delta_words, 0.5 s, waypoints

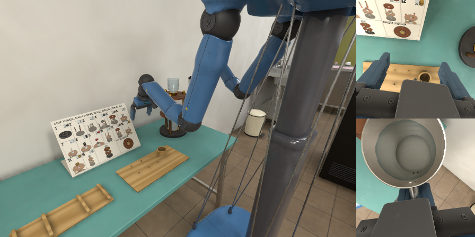R 173 318 1303, -30 93 21, -5 -24 97, 15. L -209 410 958, -25 93 29, 75 0 66, 94. Base. Camera 662, 0 41 91, 100 -1 0

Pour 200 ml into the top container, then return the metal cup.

R left 84 up 59 away 26 tipaway 3 cw 1 close 15 L left 5 down 8 near 8 ccw 1
